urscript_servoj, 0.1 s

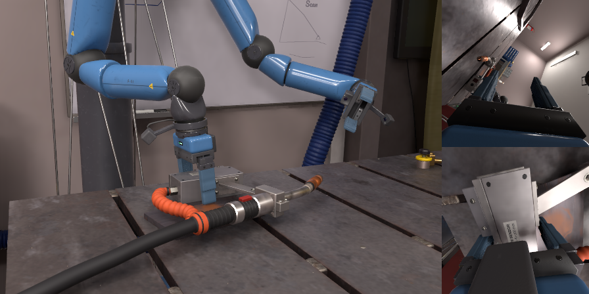R joints 16 -26 118 4 -87 -65, 286 -257 24, 9 5 -99, 75 -66 3, 94. L joints 4 24 53 84 -90 -170, 574 29 166, 6 -99 -11, 40 -8 91, 70. Torso joints 713. Camera 665 -1094 333, -36 91 -23, 93 37 1
servoj([0.2781, -0.4545, 2.0541, 0.0738, -1.5262, -1.1331]) # right
rq_move(0) # right
servoj([0.0736, 0.4181, 0.9218, 1.4603, -1.5626, -2.9649]) # left
rq_move(65) # left
set_torso([0.713])

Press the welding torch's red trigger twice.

servoj([0.2757, -0.4574, 2.0550, 0.0710, -1.5234, -1.1293]) # right
servoj([0.0736, 0.4174, 0.9239, 1.4603, -1.5629, -2.9633]) # left
